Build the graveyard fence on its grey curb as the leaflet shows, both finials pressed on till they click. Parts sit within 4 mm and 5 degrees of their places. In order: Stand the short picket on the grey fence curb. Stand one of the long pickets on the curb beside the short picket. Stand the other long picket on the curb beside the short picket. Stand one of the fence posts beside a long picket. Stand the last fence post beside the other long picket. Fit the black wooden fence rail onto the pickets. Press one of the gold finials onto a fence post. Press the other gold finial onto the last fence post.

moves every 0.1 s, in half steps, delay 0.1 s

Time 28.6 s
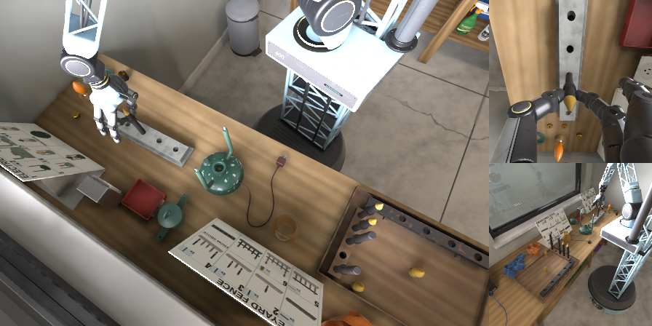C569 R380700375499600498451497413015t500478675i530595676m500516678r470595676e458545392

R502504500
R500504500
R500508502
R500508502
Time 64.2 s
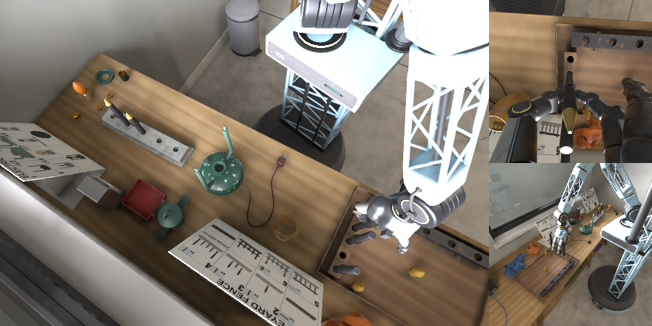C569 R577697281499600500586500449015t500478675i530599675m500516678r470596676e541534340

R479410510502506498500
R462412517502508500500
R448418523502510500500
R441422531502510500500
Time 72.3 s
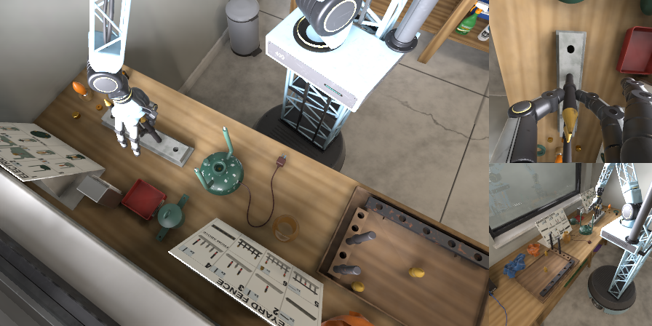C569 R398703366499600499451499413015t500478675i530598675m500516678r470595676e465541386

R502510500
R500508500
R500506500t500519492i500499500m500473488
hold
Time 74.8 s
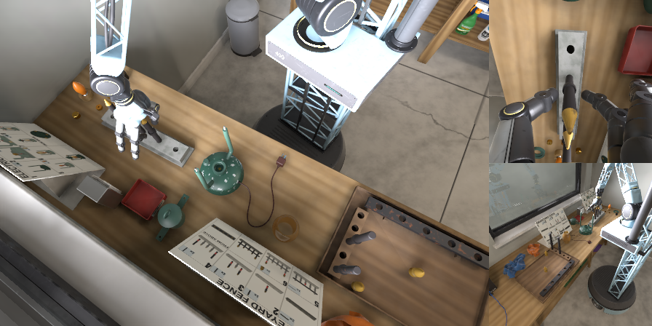C569 R398706365499600499451499413044t500464676i530611668m500532678r470614665e463543385

R500496500t500501500i500511491r500507494
R500486500r500505496
R500474500
R500462502i500505496
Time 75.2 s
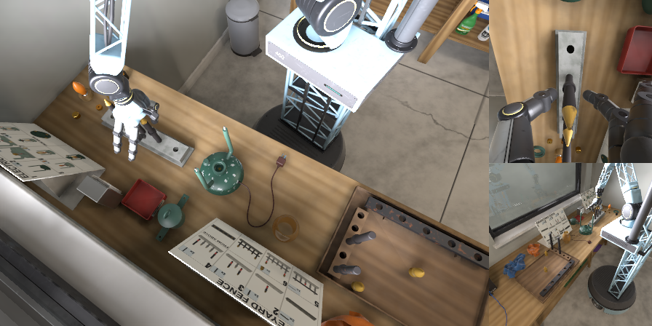C569 R398704365499600499451499413046t500464676i530621660m500533678r470624657e464542385

R500452502i500505496
R498438500
R500434498i500501499
R500438498
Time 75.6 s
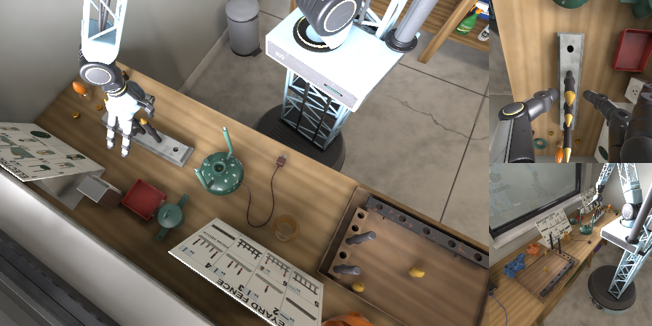C569 R397693366499600499451498413046t500464676i530624658m500534678r470625657e469537387

R500448500
R500460500
R500472500i500502498
hold
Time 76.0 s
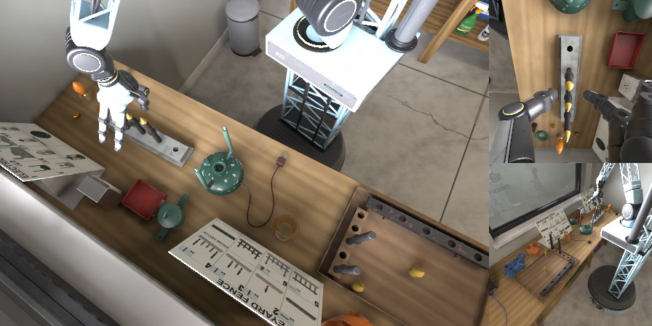C569 R398683366499600499451498413046t500464676i530623658m500534678r470625657e476531390

R500496500
hold
hold
R511490495500498500500
R521478488
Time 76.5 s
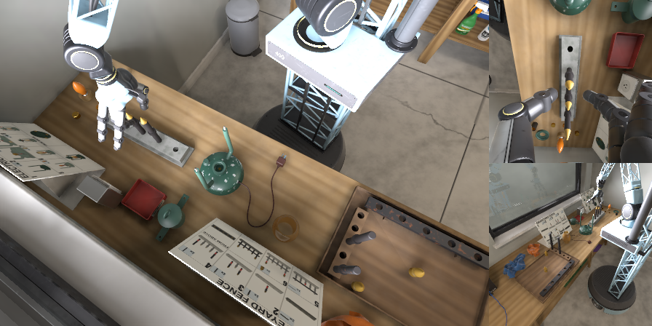C569 R398682366499600499451499413046t500464676i530623659m500534678r470625657e477531390

R538464481500496500500
R551456475502494498500
R561452470502492498500
R569452466502490498500
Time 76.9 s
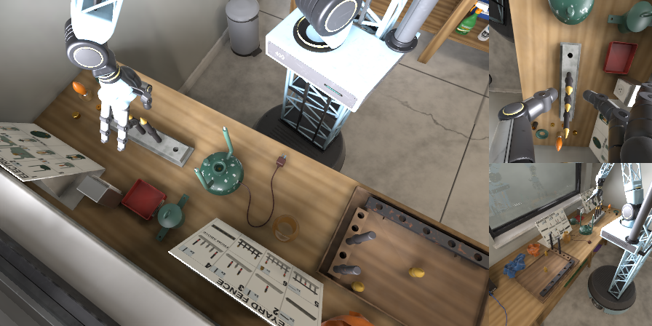C569 R405675362499600499453499412046t500464676i530623659m500534678r470625657e484526390

R576458465502488498500
R578466463502484498500
R580472461500480498500
R582472461500478498500
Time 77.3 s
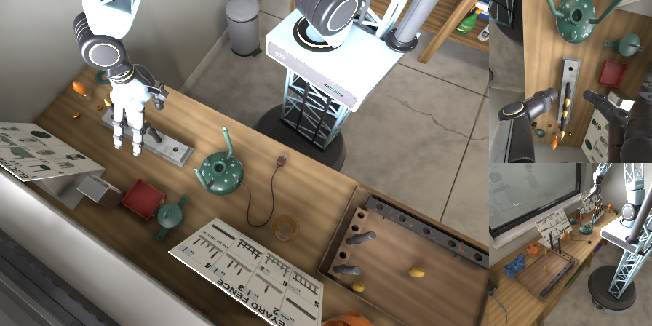C569 R420667354500600501462500408046t500464676i530623659m500534678r470625657e497519391

R584474462500476498500
R586478460500476498500
R588482460500476498500
R588482460500476500500
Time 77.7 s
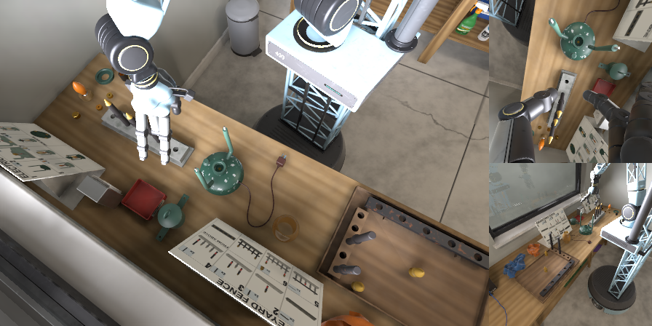C569 R437661346500600500478500403046t500464676i530623659m500534678r470625657e509515394

R588488460500476500500
R588494460500476498500
R586500456500474498500
R584502456500474498500
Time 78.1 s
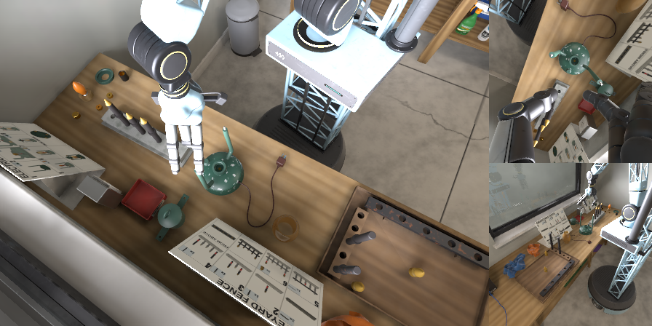C569 R456659337499600501495501400046t500464676i530623659m500534678r470625657e518512396

R587500454498474498500
R586498456498474498500
R584498456500474498500
R583500453500474498500
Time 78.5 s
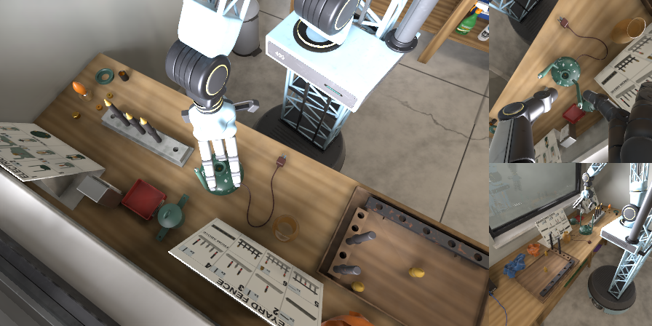C569 R474659327500600500515500401046t500464676i530623659m500534678r470625657e524511396

R581502451500474500500
R581500453498474500500
R583500453498474498500
R583500451500474498500
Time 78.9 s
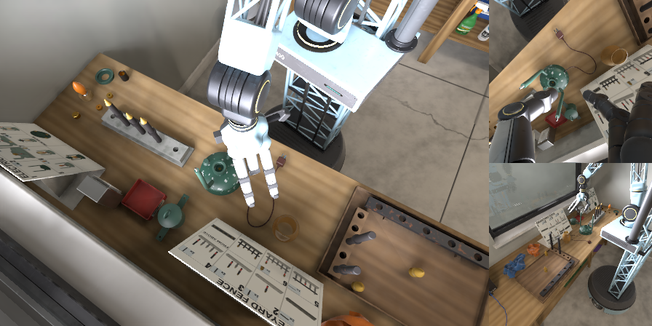C569 R491659317499600501533501406046t500464676i530623659m500534678r470625657e527511394

R581500449500474498500
R581500447498472498500
R579500451498472498500
R579502453500474500500
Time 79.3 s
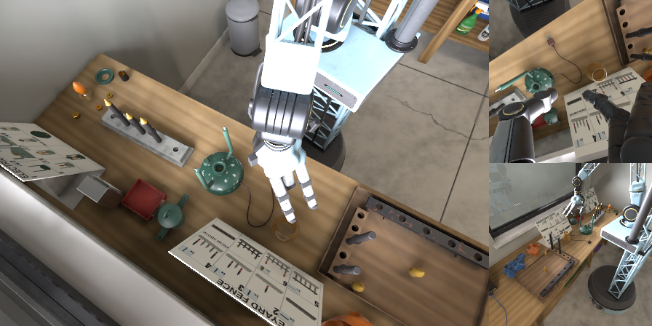C569 R508659306500600501551501414046t500464676i530623659m500534678r470625657e528511389

R583504451500476500500
R585504450498476498500
R589504448498480498500
R591508446498482500500
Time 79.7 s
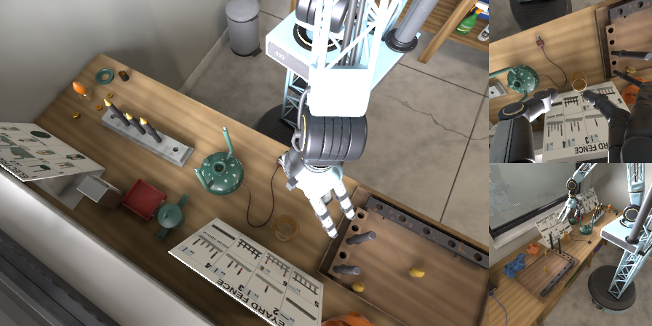C569 R525659296500600501566501425046t500464676i530623659m500534678r470625657e529513382

R598514445500484500500
R600518445500484498500
R598522445498484498500
R593528448498484498500
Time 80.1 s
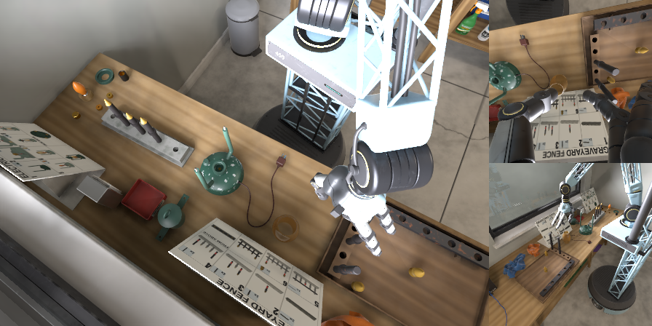C569 R545662284499600501575501433046t500464676i530623659m500534678r470625657e531517370

R585532454498484500500
R574536459498484500500
R559540467498486500500
R544546476498486498500
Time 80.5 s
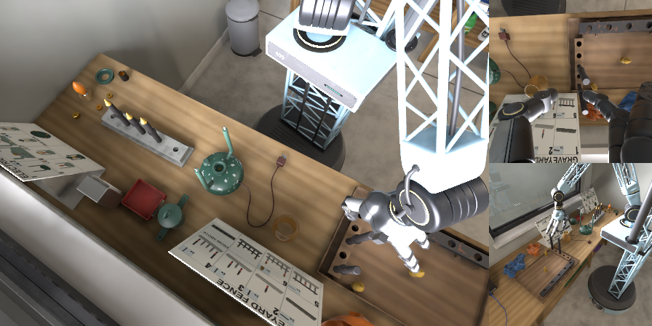C569 R563669274499600501582501443046t500464676i530623659m500534678r470625657e534524356

R532564483498490498500
R521584488
R513598493498498500500
R504598500
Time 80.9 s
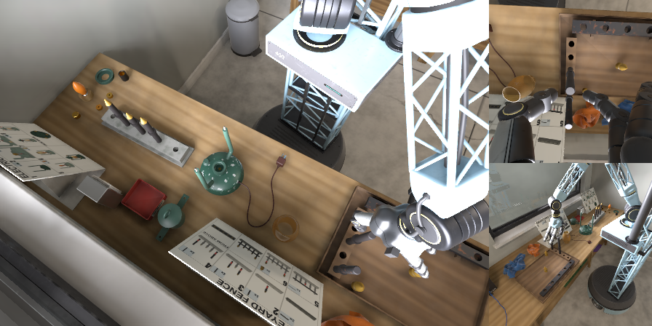C569 R570682270500600501586500448046t500464676i530623659m500534678r470625657e536531344

R501588506
R499576506
R500558502
R498540500
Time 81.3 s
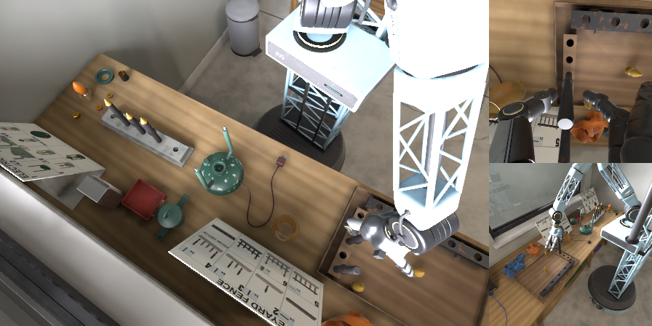C569 R571701270500600500586500449046t500464676i530623659m500534678r470625657e539540333

R498520502
hold
R500500500
hold
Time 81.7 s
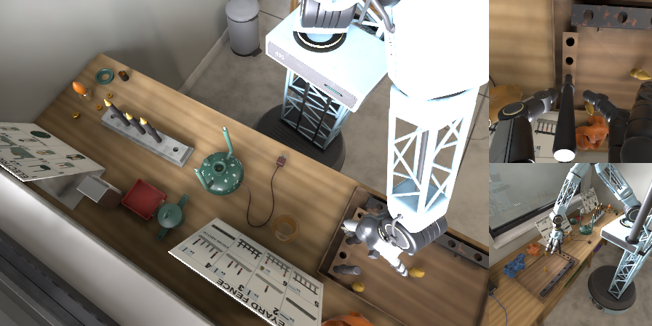C569 R571706270500600500586500449046t500464676i530623659m500534678r470625657e540543330

R498500500t500501500i500502498m500498500
R494498499t500505500m500495500
R492498499
R494498499t500505500m500495500
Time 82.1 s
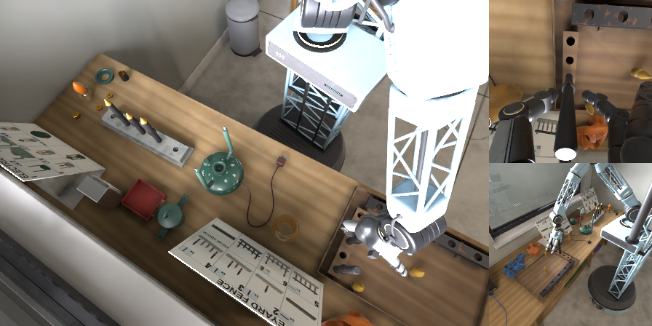C569 R571706270500600500586500449041t500466676i530622659m500531678r470625657e539543330

Rt500505500m500495500
Rt500504500m500495500
Rt500504500m500495500
Rt500504500m500495500
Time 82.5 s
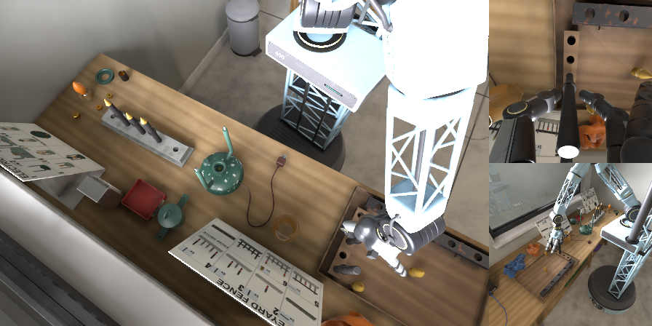C569 R570706270500600500586500449030t500472676i530622660m500525678r470625657e539543330

Rt500504500m500495500
Rt500504500m500495500
Rt500504500m500495500
Rt500504500m500495500
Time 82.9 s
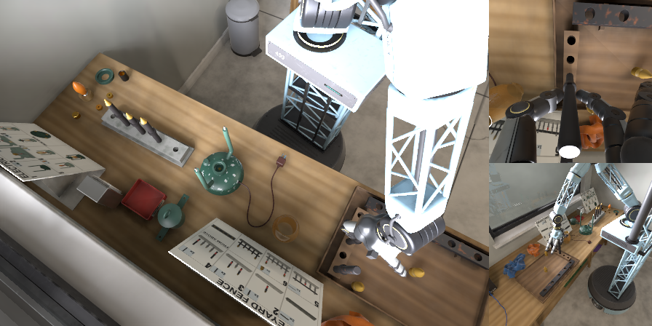C569 R570706269500600500586500449021t500476676i530622660m500520678r470625657e539543330

Rt500499500m500498500
Rt500505498i500501499m500490496r500498502
Rt500511496i500498502m500481492r500494505
Rt500517493i500494505m500475488r500493506
Ri500492507r500492506
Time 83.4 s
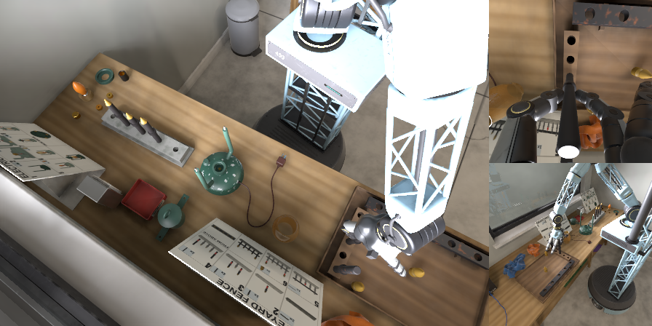C569 R570706269500600500586500449016t500477675i530621661m500516678r470623659e539543330

Rt500517493i500491506m500475488r500492506
Ri500493505r500492506
Rt500517494i500493505m500474488r500492505
Rt500518493i500492505r500492505
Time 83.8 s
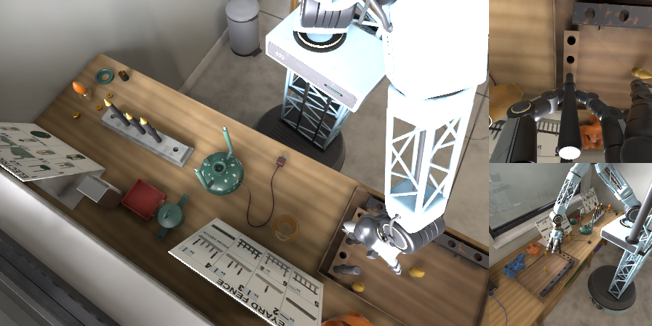C569 R570706269500600500586500449015t500478675i530611668m500516677r470613666e539543330

Ri500495503m500473487r500492505
R498494502i500499500r500492505
R498488502i500498501r500492505
R498480502
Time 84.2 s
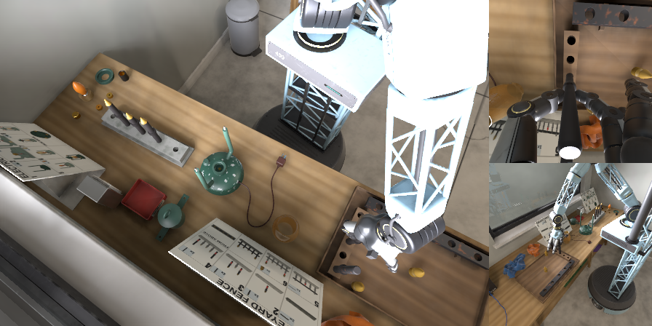C569 R570706270500600500586500449015t500478675i530604672m500516677r470604672e539543331

R498470500i500495502r500497501
R500450498
R500430500i500497501
R498416500i500495502r500497501
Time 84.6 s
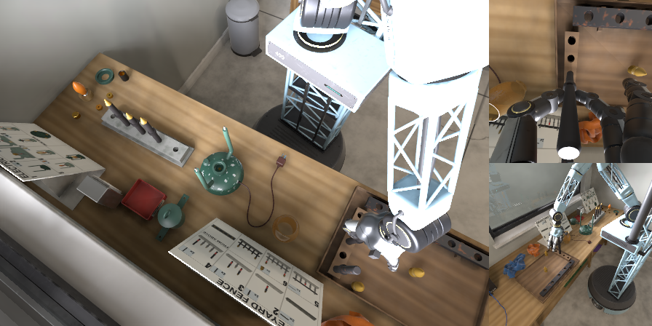C569 R570699269500600500586500449015t500478675i530600674m500516677r470598675e538539334

R492410501502504500500
R479410508502506500500
R462412519502508500500
R449416531502510500500
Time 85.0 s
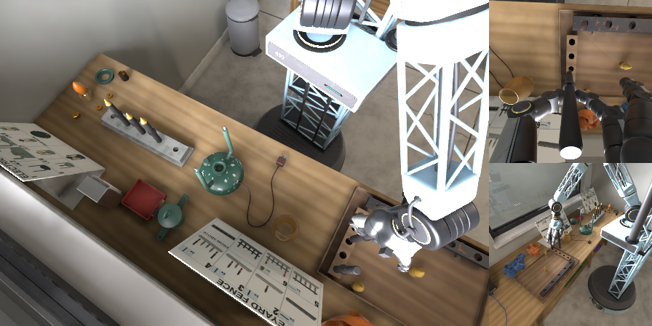C569 R568681270500600500585500447015t500478675i530596676m500516677r470595676e535530346

R438422536502512500500
R436434538502512500500
R436444538502516500500
R434452540502520500500
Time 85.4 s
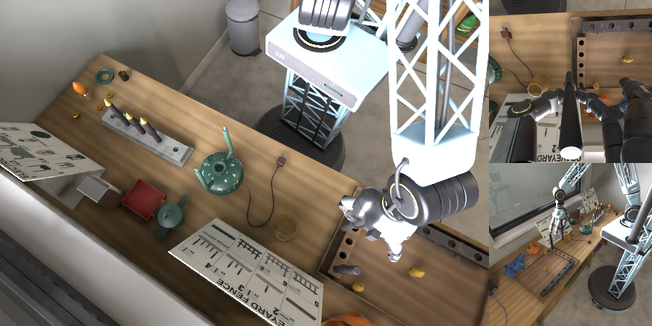C569 R556665277500600500581500441015t500478675i530595676m500516677r470595676e532521362

R430452540502522500500
R426454541500522500500
R424456543500522500500
R419460547502524500500
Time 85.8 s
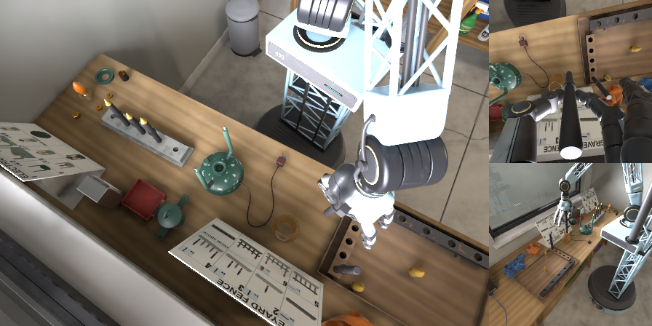C569 R542655286500600500571500429014t500478675i530595676m500516677r470595676e531515377

R413462546502524500500
R411468546502522500500
R414472544502522500500
R414474544502524502500
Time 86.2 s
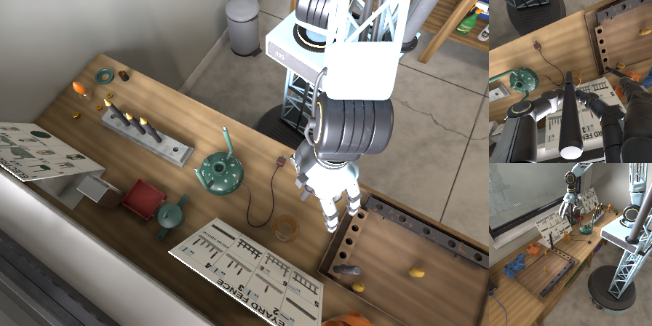C569 R525647296501600500558499419014t500478675i530595676m500516677r470595676e532511390

R412476544502524502500
R413478546502524500500
R415480546502524500500
R415484546500524502500
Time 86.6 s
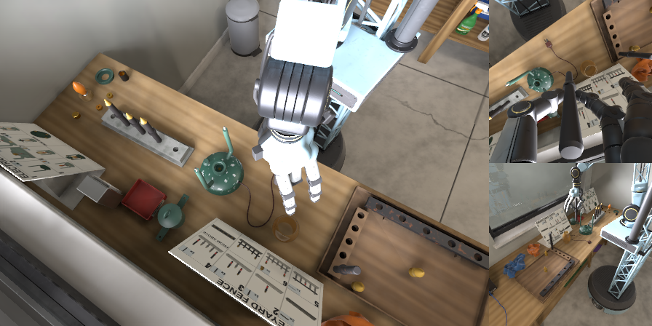C569 R507642305501600500543500410014t500478675i530595676m500516677r470595676e533509398

R411488548500524502500
R411488550502524500500
R413488548502526500500
R417488547502526502500
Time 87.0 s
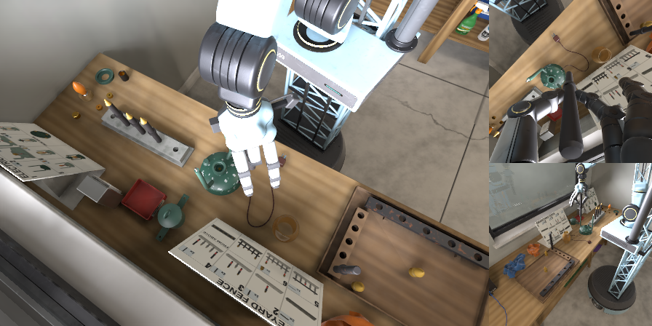C569 R488639316501600500527500404014t500478675i530595676m500516677r470595676e533508402

R417490549502526502500
R415490548500526502500
R413492546500526500500
R415494548502524500500
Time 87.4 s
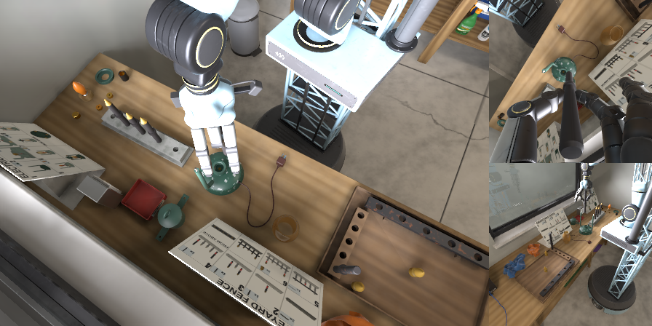C569 R471637326501600500508500400014t500478675i530595676m500516677r470595676e532508404

R413498548502524502500
R411500546500520502500
R411500546500518502500
R411500546502516502500
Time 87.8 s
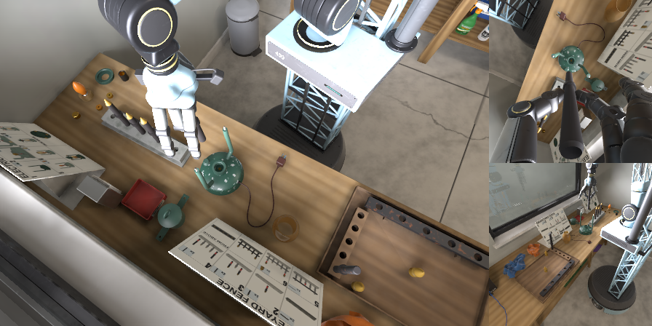C569 R453636336501600500491500400014t500478675i530595676m500516677r470595676e527509403

R413504546502514500500
R413506546500514500500
R413508546500514502500
R414508544500516502500
